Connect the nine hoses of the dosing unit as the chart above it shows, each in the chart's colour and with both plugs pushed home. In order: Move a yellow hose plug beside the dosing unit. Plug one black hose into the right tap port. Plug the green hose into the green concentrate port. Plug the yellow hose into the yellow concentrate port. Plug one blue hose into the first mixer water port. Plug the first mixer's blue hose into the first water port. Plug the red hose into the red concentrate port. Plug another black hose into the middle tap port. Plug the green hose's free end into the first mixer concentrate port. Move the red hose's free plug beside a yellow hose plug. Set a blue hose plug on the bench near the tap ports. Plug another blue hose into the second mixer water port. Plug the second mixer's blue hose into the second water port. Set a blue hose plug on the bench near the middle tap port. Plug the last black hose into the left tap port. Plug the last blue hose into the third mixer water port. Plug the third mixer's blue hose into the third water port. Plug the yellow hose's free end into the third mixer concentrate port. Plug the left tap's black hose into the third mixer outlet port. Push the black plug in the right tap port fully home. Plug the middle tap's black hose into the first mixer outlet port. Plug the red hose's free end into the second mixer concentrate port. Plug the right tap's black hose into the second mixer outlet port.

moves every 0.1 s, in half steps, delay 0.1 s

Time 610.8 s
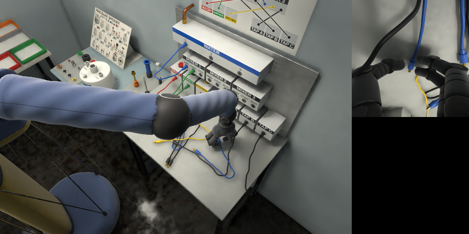C553 R545784421497600509404500473023t500476659i515522660m485521660e488631350

hold
hold
Rt500501500
hold
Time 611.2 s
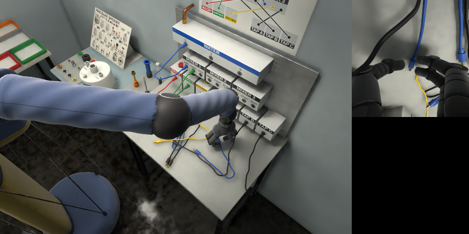C553 R545784422497600509404500473023t500477659i515522660m485521660e488630350

R496494500
R492488498500498500500
R486478498500494500500
R478468496500490500500
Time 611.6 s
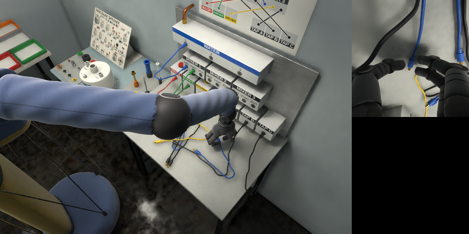C553 R544783421497600508404499472022t500477659i515522660m485521660e488629349

R470460497500486500500
R454464495500482500500
R438470495498478500500
R428482499498474500500
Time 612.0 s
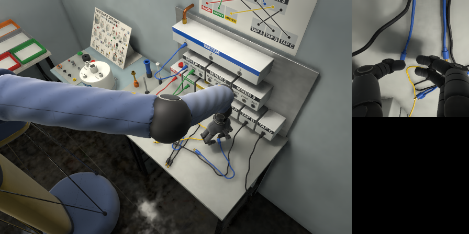C553 R537776420497600508408500461022t500477659i515522660m485521660e488624343

R428490501500474500500
R428492501500476500500e500488488
R428492501500476502500
R426492499500474502500
